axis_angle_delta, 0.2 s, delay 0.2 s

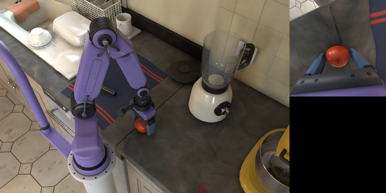R 252 -8 26, 0 0 -100, 15 99 0, 81. Camera -216 -473 971, 47 45 -76, 68 -74 -2

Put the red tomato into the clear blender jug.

position: 0.0 0.0 0.0; rotation: -0.39 -0.92 0.05 0.1; gripper: 5.9
